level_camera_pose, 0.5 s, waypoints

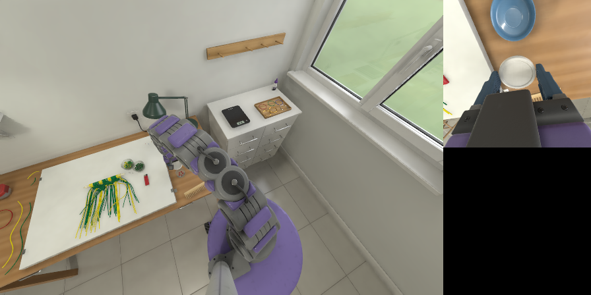R -295 878 443, 0 100 0, 92 -1 38, 69. Camera 981, 0 84 55, 100 0 0
R426719361500600500592499538069

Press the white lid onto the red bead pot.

R429727356500600500592500538059
